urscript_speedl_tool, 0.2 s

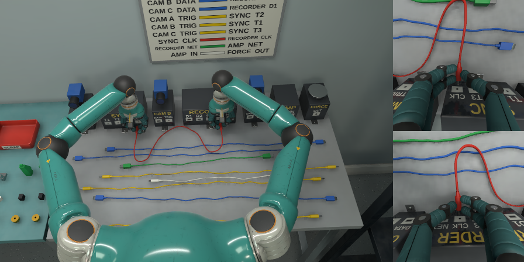R 60 1073 796, 0 100 -1, -100 0 -3, 6, tips 0 -12 145, 12 11 146, -12 11 146. L -261 1072 781, 0 100 -1, -100 0 -3, 6, tips 0 12 145, 12 -11 146, -12 -11 146. Base. Camera 1913, -2 81 58, 100 3 0

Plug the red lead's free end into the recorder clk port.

speedl(in_tool([-0.046, -0.004, 0.037, 0.00, 0.00, 0.00]), a=5) # right
rq_move(255) # right
set_thumb([0.000, 0.000, 0.000]) # right
set_index([0.000, 0.000, 0.000]) # right
set_middle([0.000, 0.000, 0.000]) # right
speedl(in_tool([-0.047, -0.002, 0.033, 0.00, 0.00, 0.00]), a=5) # left
rq_move(255) # left
set_thumb([0.000, 0.000, 0.000]) # left
set_index([0.000, 0.000, 0.000]) # left
set_middle([0.000, 0.000, 0.000]) # left
set_base([0.000, 0.000, 0.00])
